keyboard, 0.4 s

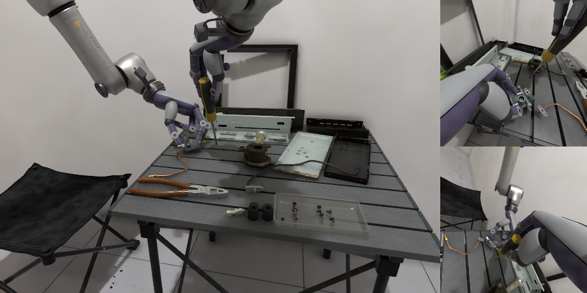R -25 154 627, 1 98 22, -56 -18 81, 14, tips 14 36 136, 24 69 138, 5 63 137, -11 28 71. L -82 297 710, 19 78 -60, -95 0 -31, 30, tips 17 -29 136, 24 -73 137, 5 -79 137, -11 -28 70. Camera 320, 0 40 91, 100 1 0

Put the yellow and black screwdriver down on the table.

R> f20 s7 i8 q12 l8 x13 L> x15 thumb 0 3 1 index 0 -1 0 middle 0 -1 1
